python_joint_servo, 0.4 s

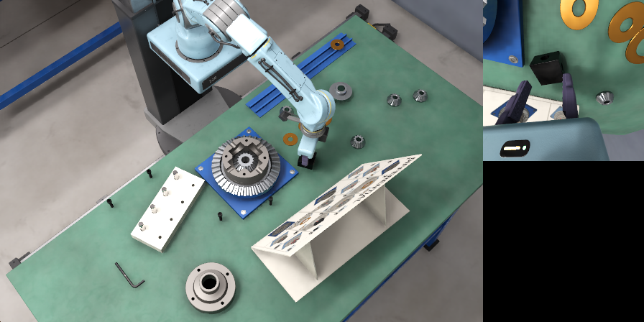R joints 22 47 29 85 -44 65 -32, 644 -45 56, 0 0 -100, -49 87 -1, 54. Torso joints 488. Base. Camera 1175 -712 1453, -39 30 -87, 66 75 -4
arm.servo_j([0.381, 0.815, 0.513, 1.480, -0.763, 1.130, -0.558])
arm.gripper.move(0.054)
torso.move(0.488)
base.move(0.000, 0.000, 0.000)

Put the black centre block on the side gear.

arm.servo_j([0.380, 0.826, 0.511, 1.484, -0.763, 1.114, -0.551])
